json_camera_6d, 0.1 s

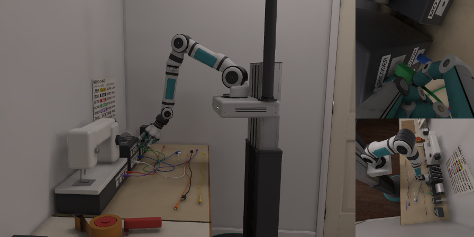R -206 170 1882, -57 81 13, 66 54 -52, 24, tips 0 25 113, 9 -1 131, -16 -19 81, -5 9 131, -28 -9 148. Base. Camera 561, 0 -99 -15
{"arm": {"position": [-0.206, 0.170, 1.882], "rotation": [0.497, 0.211, 0.842, 0.658, 0.541, -0.524], "gripper": 0.024, "thumb": [0.000, 0.025, 0.113], "index": [0.009, -0.001, 0.131], "middle": [-0.016, -0.019, 0.081], "ring": [-0.005, 0.009, 0.131], "little": [-0.028, -0.009, 0.148]}, "base": [0.000, 0.000, 0.000]}

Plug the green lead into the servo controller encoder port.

{"arm": {"position": [-0.214, 0.168, 1.883], "rotation": [0.419, 0.266, 0.868, 0.610, 0.626, -0.486], "gripper": 0.009, "thumb": [0.000, 0.028, 0.107], "index": [0.001, 0.000, 0.125], "middle": [-0.013, -0.017, 0.092], "ring": [-0.001, 0.001, 0.125], "little": [-0.027, -0.008, 0.147]}, "base": [0.000, 0.000, 0.000]}
